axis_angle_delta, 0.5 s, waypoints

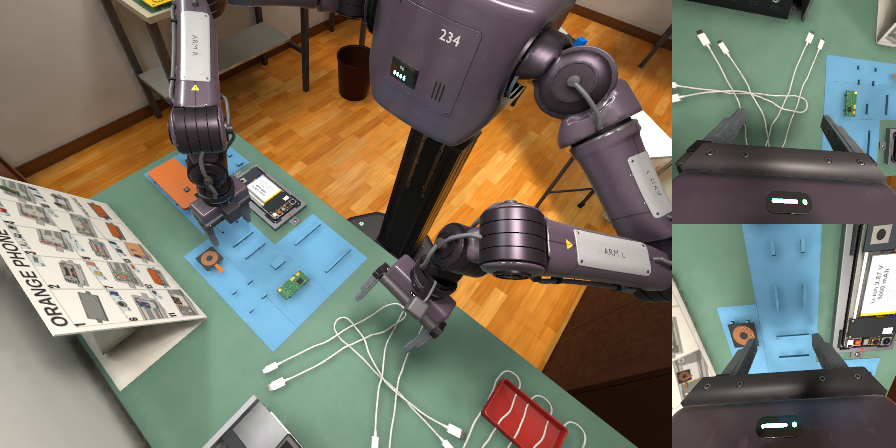R 511 -170 56, 1 0 -100, -100 -2 -1, 80. L 451 224 126, 40 -15 -91, -3 -99 15, 110. Base. Camera 676 269 719, -43 -35 -83, -69 72 6

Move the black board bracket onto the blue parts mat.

right position: -13.0 -0.6 -0.5; rotation: 0.50 0.86 -0.05 0.2
left position: 0.0 0.0 0.0; rotation: 0.82 0.39 0.42 0.1
base: 0.0 0.0 0.0
